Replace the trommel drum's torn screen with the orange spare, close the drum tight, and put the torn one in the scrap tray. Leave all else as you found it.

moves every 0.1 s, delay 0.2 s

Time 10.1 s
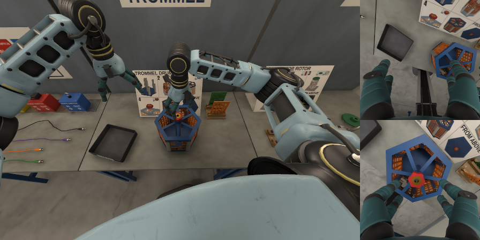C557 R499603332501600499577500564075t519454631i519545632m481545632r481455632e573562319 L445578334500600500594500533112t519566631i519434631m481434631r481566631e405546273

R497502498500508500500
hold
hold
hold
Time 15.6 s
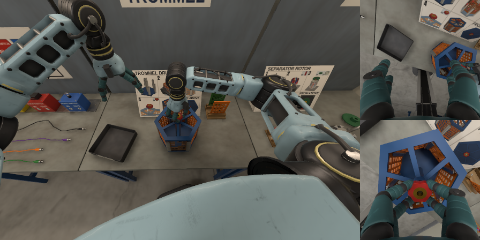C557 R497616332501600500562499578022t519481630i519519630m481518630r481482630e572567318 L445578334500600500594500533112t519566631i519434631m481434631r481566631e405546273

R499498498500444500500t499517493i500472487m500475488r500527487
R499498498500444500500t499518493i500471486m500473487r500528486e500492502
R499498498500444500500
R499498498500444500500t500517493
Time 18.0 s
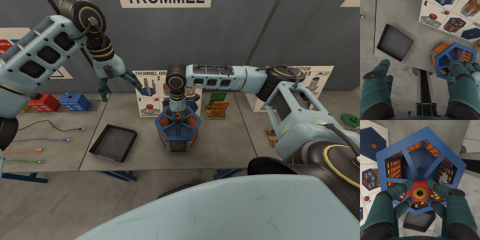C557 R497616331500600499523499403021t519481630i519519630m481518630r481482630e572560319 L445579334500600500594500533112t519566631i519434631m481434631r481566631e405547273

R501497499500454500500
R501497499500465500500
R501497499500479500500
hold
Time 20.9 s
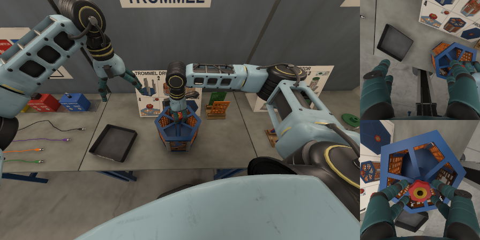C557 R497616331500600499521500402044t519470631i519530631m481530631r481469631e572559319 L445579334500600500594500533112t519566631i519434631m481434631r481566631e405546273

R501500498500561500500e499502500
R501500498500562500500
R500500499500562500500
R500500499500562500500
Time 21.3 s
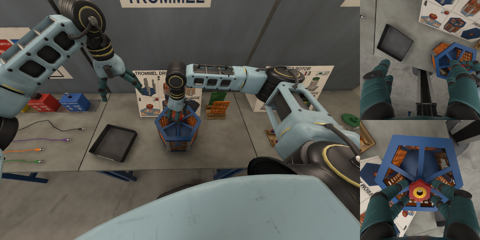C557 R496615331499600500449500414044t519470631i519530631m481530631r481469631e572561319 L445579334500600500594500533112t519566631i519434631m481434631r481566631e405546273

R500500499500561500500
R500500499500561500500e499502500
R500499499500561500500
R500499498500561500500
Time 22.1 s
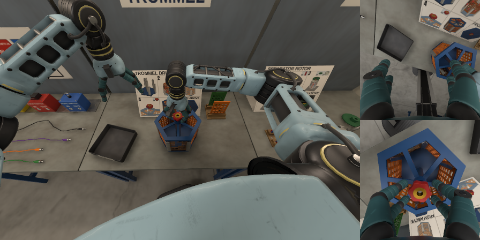C557 R496615332500600500411500545044t519470631i519530631m481530631r481469631e572563319 L445578334500600500594500533112t519566631i519434631m481434631r481566631e405546273

R500499499500561500500
R500499499500561500500
R500499499501561500500e499503500
R499500498501561500500
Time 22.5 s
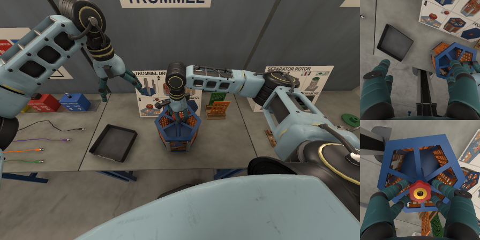C557 R497616332500600500465500594044t519470631i519530631m481530631r481469631e572565319 L445579334500600500594500533112t519566631i519434631m481434631r481566631e405547273

R499500498501561500500
R500499498500561500500
R500499499500556500500
R500499499500546500500
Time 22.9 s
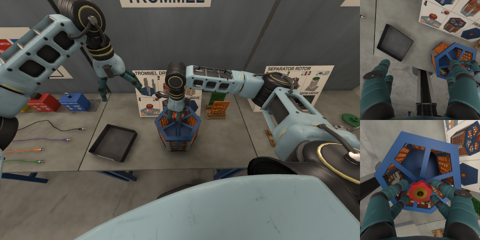C557 R497616332501600500538500593044t519470631i519530631m481530631r481469631e572566318 L445578334500600500594500533112t519566631i519434631m481434631r481566631e405546273

R500499499500532500500e499500500
hold
hold
R500500499
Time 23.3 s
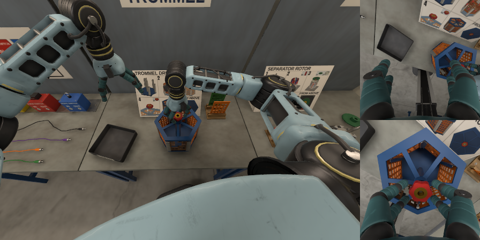C557 R497615332500600499583500556044t519470631i519530631m481530631r481469631e571568318 L445578334500600500594500533112t519566631i519434631m481434631r481566631e405546273

hold
hold
Rt499512500i500489501m500488500r500511501
hold
Ri500489501m500492500r500511501
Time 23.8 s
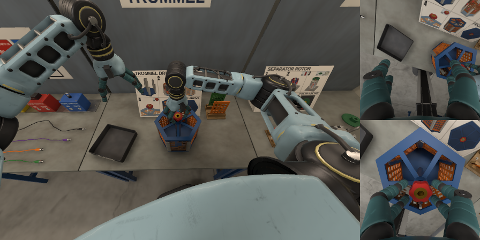C557 R497616332500600499586500552044t519470631i519530631m481530631r481470631e572567318 L445579334500600500594500533112t519566631i519434631m481434631r481566631e405546273

Rt500506498i500491497m500490497r500509497
Rt500511496i500482493m500480492r500517493
Rt500515494i500477490m500474489r500522490
Rt500512496i500481493m500479492r500518493
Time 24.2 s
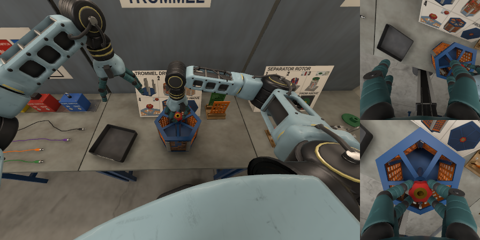C557 R497616332500600499586500552024t518481631i519521631m481521631r481480631e571567318 L445579334500600500594500533112t519566631i519434631m481434631r481566631e405546273

Rt500510496i500484493m500482493r500515494
hold
Ri500484494
Ri500483494m500481493r500516494
Rt500511496i500482493m500480492r500517493
Ri500481493r500518493
hold
R500498498501495500500t500513495i500478491m500477490r500520491
R500498498501485500500t500511496i500482493m500480492r500517493
R500499498500470500500
R500499498500456500500
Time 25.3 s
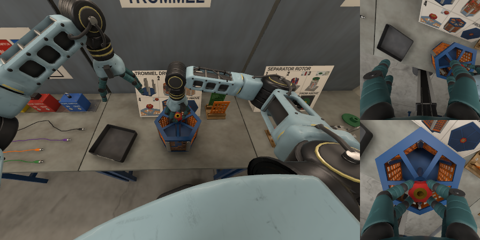C557 R497616332501600500584500555021t519482630i519519630m481519631r481481630e572567318 L445579334500600500594500533112t519566631i519434631m481434631r481566631e405546273

R500498498500445500500t499512495i500480492m500479491r500519492
R500498499500440500500t499514494i500477490m500476489r500521490
R500498499500439500500t500516493i500475488m500473487r500524489e500493502
R500498499500439500500t500517493i500473487m500472486r500526488
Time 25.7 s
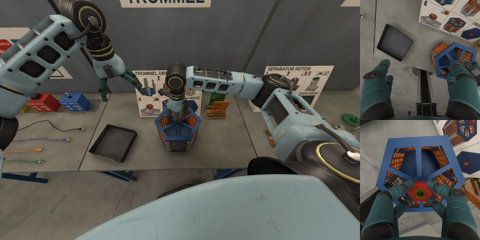C557 R497616332501600500544500590021t519482630i519519630m481519631r481482630e572567318 L445579334500600500594500533112t519566631i519434631m481434631r481566631e405546273

R500497499500439500500i500472487m500471486
R500497499500438500500r500527487
R500497499500438500500
R500497499500438500500i500473487e501494501
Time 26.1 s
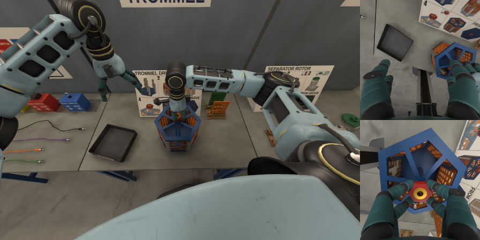C557 R497616332501600500472500596020t519483630i519519630m481518630r481482630e572565318 L445578334500600500594500533112t519566631i519434631m481434631r481566631e405546273

R500497499500439500500
R500497499500439500500
R500497499500439500500m501472486r501526487
R500497499500439500500
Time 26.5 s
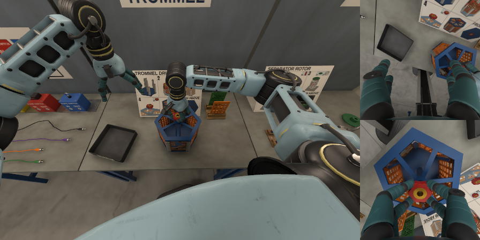C557 R497616332500600501414500551020t519483630i519519630m481518630r481482630e572563319 L445578334500600500594500533112t519566631i519434631m481434631r481566631e405546273

R500497499500439500500e500494501
R500497499500438500500
R500497499500438500500
R500497498500438500500
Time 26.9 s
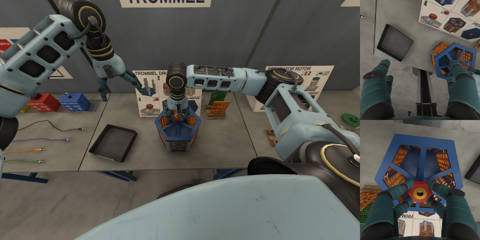C557 R497616331499600500402499479020t519483630i519519630m481518630r481482630e573562319 L445579334500600500594500533112t519566631i519434631m481434631r481566631e405546273

R499497498500439500500
R499497498500439499500e497494502
R499497498500439500500
R500497498500438500500
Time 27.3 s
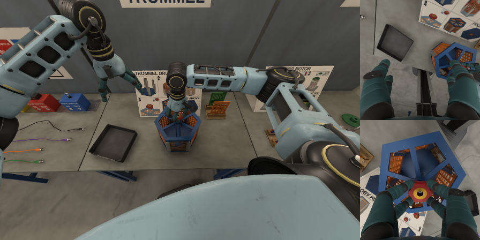C557 R497616331499600500443499418020t519483630i519519630m481518630r481482630e573561319 L445579334500600500594500533112t519566631i519434631m481434631r481566631e405546273

R500497498500438500500
R500497498501438500500
R500497498501439500500e500494501
R500497498501439500500
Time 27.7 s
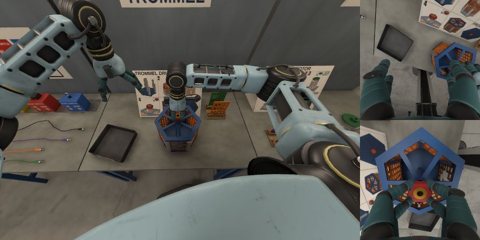C557 R497616331500600499514499401020t519483630i519519630m481518630r481482630e573560319 L445579334500600500594500533112t519566631i519434631m481434631r481566631e405546272

R500497498500444500500
R500497498500454500500
R500497498500468500500i501473487m501472486r501526487
Ri501473487m501472486r501526488
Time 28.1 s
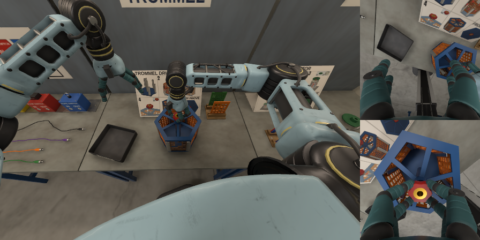C557 R497616331500600499575500434020t519483630i519519630m481518630r481482630e573558319 L445578334500600500594500533112t519566631i519434631m481434631r481566631e405546273

Ri501473487m501472486r501526487
Ri501473487m501472486r501526487
Ri501473487m501472486r501526487
Ri501473487m501472486r501526488
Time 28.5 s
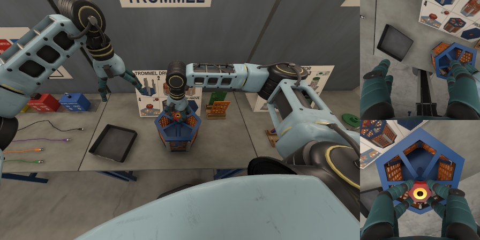C557 R497615331500600499587500451020t519482630i519519630m481518630r481481630e573558319 L445578334500600500594500533112t519566631i519434631m481434631r481566631e405546272

Rt499509497i501486495m501485495r501514495
Rt500501500i500501500m500499500r500500499
Rt500498500i500502500m500502500r500498500
Rt500496500i500504500m500504500r500496500
Rt500490500i500509500m500510500r500491500
Rt500489500i500511500m500511500r500490500
Ri500508500m500508500r500492500
Rt500496501i500504500
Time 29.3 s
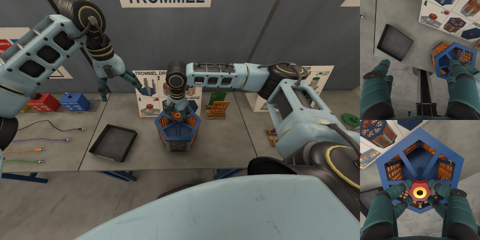C557 R497615331500600499587500451030t519477630i519523631m481523631r481477630e573558320 L445578334500600500594500533112t519566631i519434631m481434631r481566631e405546273

Ri500501500m500501500r500499501
hold
hold
hold
hold
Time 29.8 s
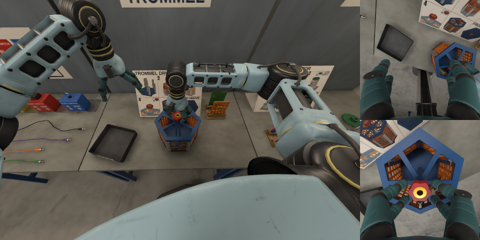C557 R497615331500600499587500451046t519469631i519531631m481530631r481470631e573558320 L445578334500600500594500533112t519566631i519434631m481434631r481566631e405546273

hold
R500500499500505500500
R500500499500515500500
R500500499500530500500
R500500499500544500500
R501500498500555500500e499501500
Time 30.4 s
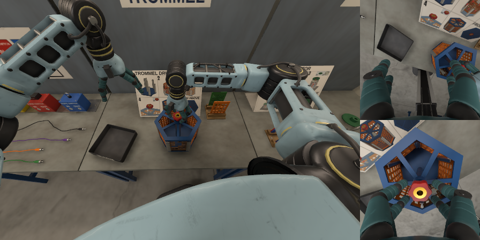C557 R497615331500600499582500442046t519469631i519531631m481530631r481470631e573558320 L445578334500600500594500533112t519566631i519434631m481434631r481566631e405546273

R501500498500560500500
R500499499500561500500
R500499499500561500500
R499499499500561500500
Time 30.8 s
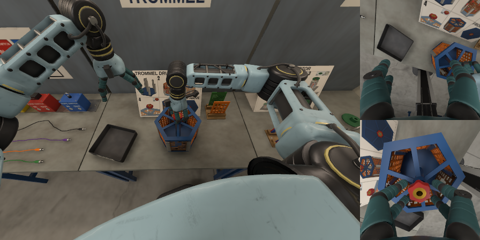C557 R497615331499600499530500404046t519469631i519531631m481530631r481470631e573559319 L445579334500600500594500533112t519566631i519434631m481434631r481566631e405546273

R500500499500561499500e499503500
R500500499500561500500
R500499499500562500500
R500499499500562500500e499502500
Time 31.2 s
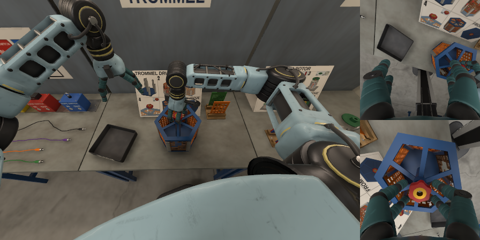C557 R497615331499600500457500410046t519469631i519531631m481530631r481470631e573560319 L445579334500600500594500533112t519566631i519434631m481434631r481566631e405546273

R500499499500562500500
R500500499500561500500
R500500499500561500500
R500499499500561500500e499503500
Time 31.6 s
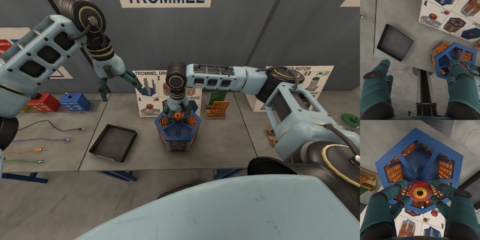C557 R497615331500600501407500464046t519469631i519531631m481530631r481470631e573561319 L445579334500600500594500533112t519566631i519434631m481434631r481566631e405546273

R500499499500561500500
R500499498500561500500
R500499498500561500500
R500499498500562500500e499502500
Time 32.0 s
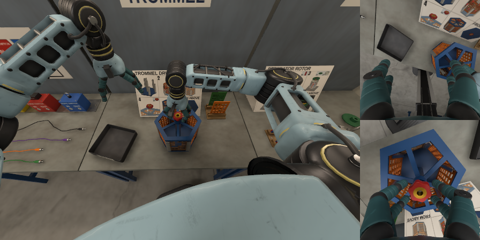C557 R496615332500600500407500536046t519469631i519531631m481530631r481470631e572562319 L445578334500600500594500533112t519566631i519434631m481434631r481566631e405546273

R500500499500562500500
R500500499500561500500
R500500499501561500500
R501500499501561500500
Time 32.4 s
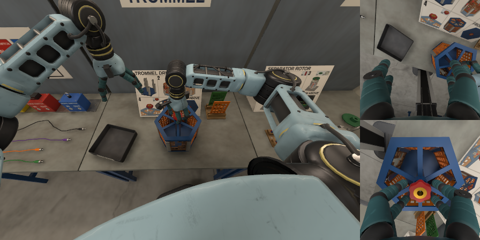C557 R497615332501600500457500590046t519469631i519531631m481530631r481470631e572563319 L445578334500600500594500533112t519566631i519434631m481434631r481566631e405546273

R501500499501561500500
R500500499500561500500e499504499
R499500498500561500500
R499500498500556500500
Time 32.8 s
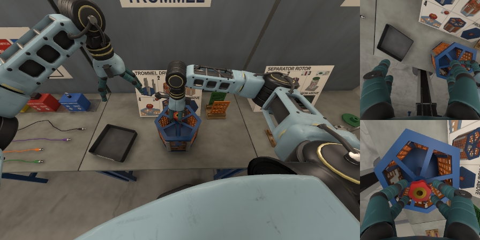C557 R497615332501600500529500596046t519469631i519531631m481530631r481470631e572565318 L445578334500600500594500533112t519566631i519434631m481434631r481566631e405546273

R500499498501546500500
R500499498501532500500
hold
R500500499500506500500
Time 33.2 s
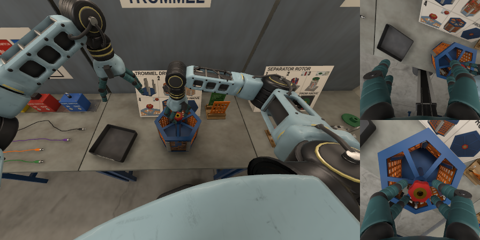C557 R497616332501600500581500559046t519469631i519531631m481530631r481470631e572567318 L445579334500600500594500533112t519566631i519434631m481434631r481566631e405546273

hold
R500499499
hold
Rt499512500i500489500m500488500r500512500
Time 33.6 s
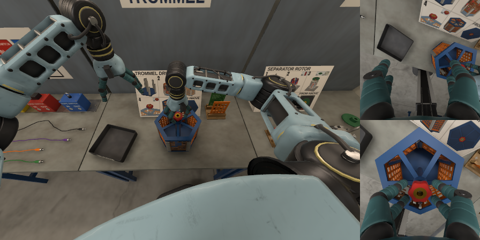C557 R497616332501600500586500551046t519469631i519531631m481530631r481470631e572568318 L445579334500600500594500533112t519566631i519434631m481434631r481566631e405546273

hold
Rt500511500i500489500m500489500r500508500
Rt500506498i500491498m500491498r500510497
Rt500513495i500481493m500481493r500520492
Rt500519491i500472487m500472486r500530485
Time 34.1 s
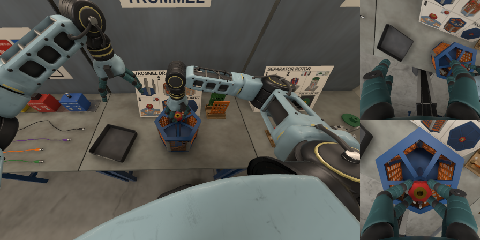C557 R497615332501600500586500551025t519480631i519521631m481520631r481479631e572568318 L445579334500600500594500533112t519566631i519434631m481434631r481566631e405546273

Rt500517492i500474488m500474487r500527487
Rt500517493i500474488m500474487r500527487
Ri500472487m500473486r500528486
Rt499518493i500471486m500471486r500529486
Rr500530485
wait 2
Rm500472486r500529486
R500499499500494500500t500512495i500479491m500480491r500521491
R500499499500485500500t500511496i500480492m500481492r500520492
R500499498500470500500
R500499498500455500500t499512496m500480492e500493502
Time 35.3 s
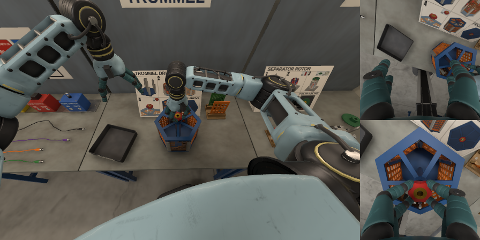C557 R497616332501600500585500553021t519482630i519519630m481518630r481482630e572568318 L445579334500600500594500533112t519566631i519434631m481434631r481566631e405546273

R500499498500445500500t499513495i500478490m500478490r500523490
R500499498500440500500t499515494i500475488m500475488r500526488
R500498498500439500500t500517493i500472487m500473487r500528486
R500498498500439501500t500518493i500471486m500471486r500530486
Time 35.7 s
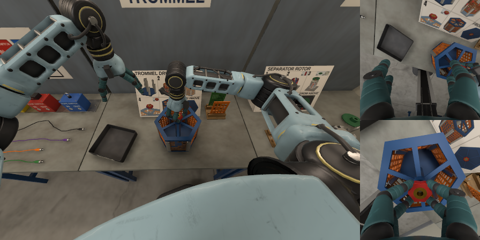C557 R497616332501600500552499585021t519482630i519519630m481518630r481482630e572566318 L445579334500600500594500533112t519566631i519434631m481434631r481566631e405546273

R500498499500439500500
R499498499500438500500m500472486r500529486e499493502
R498498499500438500500
R499498499500438500500t499516494i500473487m500473487r500527487
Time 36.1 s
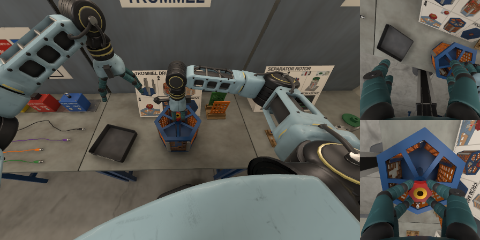C557 R497615332500600501481499598021t519482630i519519630m481518630r481482631e572565318 L445578334500600500594500533112t519566631i519434631m481434631r481566631e405546273

R499498499500439500500
R499498499500439500500i501474488m501474488
R499498499500439500500
R499498499500438500500t500515494m501475488r501526488e500495501
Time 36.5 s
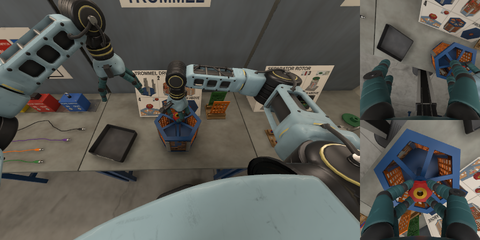C557 R496615332500600501419499558021t519482630i519519630m481518630r481482631e572563319 L445578334500600500594500533112t519566631i519434631m481434631r481566631e405546273

R499498499500438500500
R499498498500439500500
R499498498500439500500
R499498498500439500500e499495501
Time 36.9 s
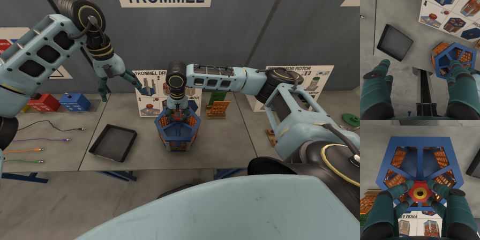C557 R496615331499600500401499487021t519482630i519519630m481518630r481482631e572562319 L445578334500600500594500533112t519566631i519434631m481434631r481566631e405546273

R499498498500438500500
R499498498500438500500
R499497498500438500500
R500497497501439500500
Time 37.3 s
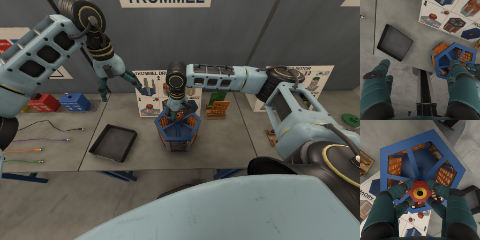C557 R496615331499600500435499424021t519482630i519519630m481518630r481482631e572560319 L445579334500600500594500533112t519566631i519434631m481434631r481566631e405546273

R500497497501439500500e500494501
R500498497501439500500
R500498498500438500500
R500498498500438500500
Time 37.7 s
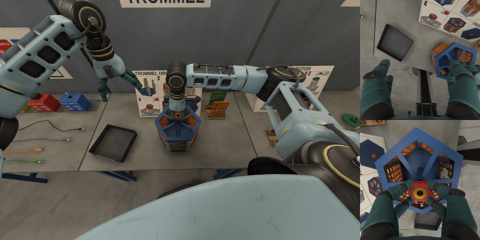C557 R497615331499600500495500400021t519482630i519519630m481518630r481482631e573560319 L445579334500600500594500533112t519566631i519434631m481434631r481566631e405546272

R500498498500444500500
R500498499500454500500i501475489m501476489r501526488
R500498499500469500500t499515494i501475488m501476488r501526488
R500498499501483500500i501475488m501475488r501526488
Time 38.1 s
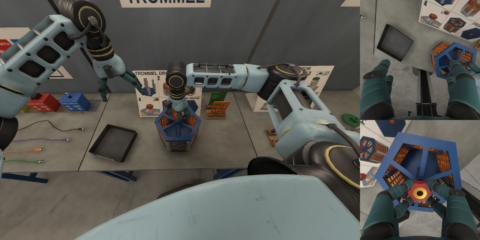C557 R497615331500600499571500429021t519482630i519519630m481518630r481482631e573559319 L445579334500600500594500533112t519566631i519434631m481434631r481566631e405546273

Rt499512496i501478491m501479491r501522491
Rt499509497i501482493m501483493r501518493
Ri501482493m501483493r501518493
Rt499511496i501481492m501481492r501520492
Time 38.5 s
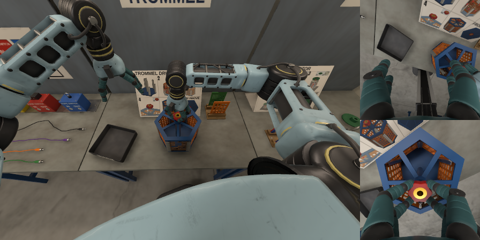C557 R497615331500600500588500452021t519482630i519519630m481518630r481482631e573558319 L445579334500600500594500533112t519566631i519434631m481434631r481566631e405546273

R500497499t499513495i501477490m501478490r501523489
R500496499t500512496i501479491m501480491r501521491
Rt500511496i501481492m501481492r501520492
Rt500512496i501478491m501479491r501522491
Rt499514495i501476489m501476489r501524489
Rt499515494i501475488m501475488r501526488
Ri501475489m501476489r501525488
Rt500514495i501475489m501476489r501525489
Ri501475489m501476489r501525489
Ri501476489m501476489r501525489
Rt499514495i501476489m501476489r501525489
Ri501476489m502477489r502524489
R500499498i502476489m502477489r502524489
Ri502476489m502477489r502524489
Ri502476489m502477489r502524489
Ri502476489m502477489r502524489
Rt500508497i501485494m501485494r501515494
Rt500501499i500497499m500497499r500503499
Rt500498500i500502500m500502500r500498500
R500499499t500496500i500504500m500504500r500496500
Rt500492500i500508500m500508500r500491500
Rt500489500i500511500m500511500r500488500
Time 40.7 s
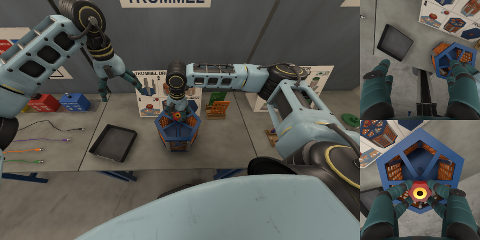C557 R497615331500600500588500452024t519480630i519520630m481519630r481480631e573558319 L445579334500600500594500533112t519566631i519434631m481434631r481566631e405546273

Rt500492500i500508500r500491500
Rm500505501r500496500
Rt500499501i500501501
hold
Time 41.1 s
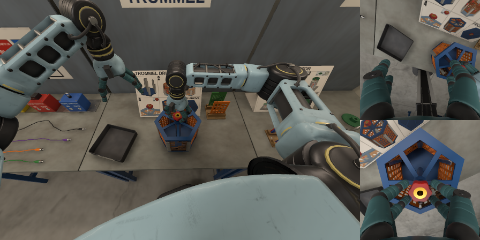C557 R497615331500600500588500452043t519470630i519529630m481529631r481470631e573558320 L445579334500600500594500533112t519566631i519434631m481434631r481566631e405546273

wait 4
R500499499500504500500
R500498498500514500500
R501497498500527500500
R500497498500542500500
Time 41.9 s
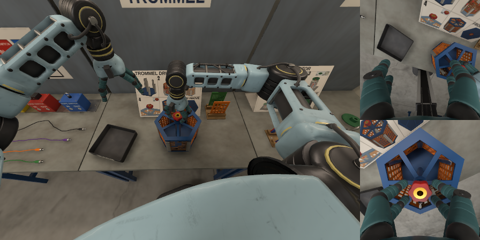C557 R497615331500600500587500451045t519469631i519531631m481531632r481469631e573558319 L445579334500600500594500533112t519566631i519434631m481434631r481566631e405546273

R500498499500553500500
R500499499500559500500
R500500499500561500500e499502500
R500500499500561500500
